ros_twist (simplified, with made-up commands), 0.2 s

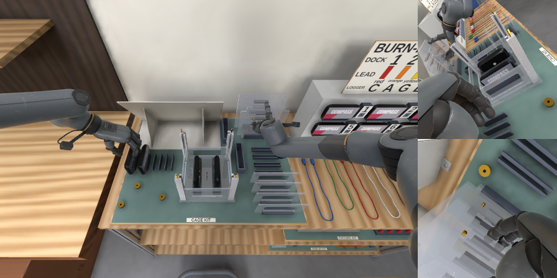R 741 -253 174, 100 -7 0, 0 0 -100, 86, tips 17 -5 124, 28 98 125, 6 97 124, -17 98 121. L 516 285 212, -1 0 -100, -16 99 0, 33, tips 16 -22 124, 26 -72 125, 6 -71 125, -15 -72 121. Base. Head -1 52. Camera 127 -1 775, 62 -1 -78, -1 -100 0

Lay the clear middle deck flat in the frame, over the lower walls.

right_twist: {linear: {x: 0.000, y: 0.000, z: 0.000}, angular: {x: 0.00, y: 0.00, z: 0.00}}
right_gripper: {position: 0.068}
right_thumb: {thumb_x: 0.002, thumb_y: 0.088, thumb_z: -0.007}
right_index: {index_x: -0.001, index_y: -0.050, index_z: 0.004}
right_middle: {middle_x: 0.000, middle_y: -0.034, middle_z: 0.000}
right_ring: {ring_x: 0.000, ring_y: -0.022, ring_z: 0.004}
left_twist: {linear: {x: 0.000, y: 0.000, z: 0.000}, angular: {x: 0.00, y: 0.00, z: 0.00}}
left_gripper: {position: 0.033}
left_thumb: {thumb_x: 0.000, thumb_y: 0.000, thumb_z: 0.000}
left_index: {index_x: 0.000, index_y: 0.000, index_z: 0.000}
left_middle: {middle_x: 0.000, middle_y: 0.000, middle_z: 0.000}
left_ring: {ring_x: 0.000, ring_y: 0.000, ring_z: 0.000}
cmd_vel: {linear: {x: 0.000, y: 0.000}, angular: {z: 0.00}}
head: {pan: 0.00, tilt: 0.00}
